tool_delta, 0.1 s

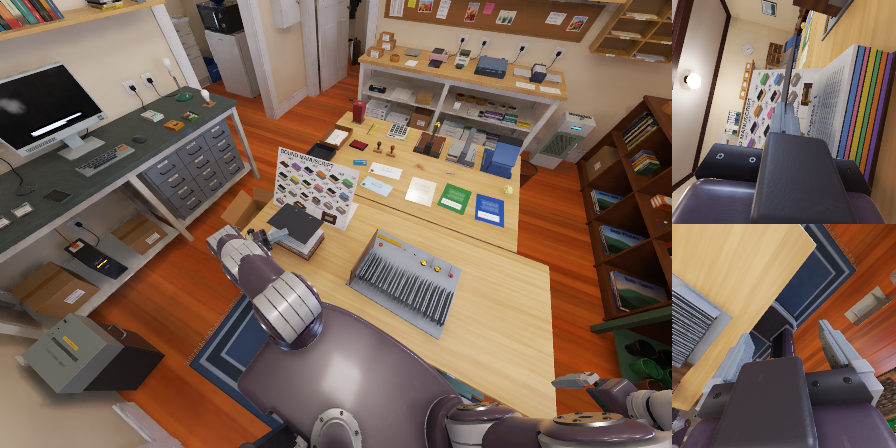R 522 610 -37, 1 100 0, 39 0 -92, 94. L -214 786 532, 89 -1 45, 3 100 -2, 1. Base. Head 33 54. Camera 918, 0 81 59, 100 0 0

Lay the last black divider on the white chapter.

R500500500500500500500 L499506494500497501499 B500500500
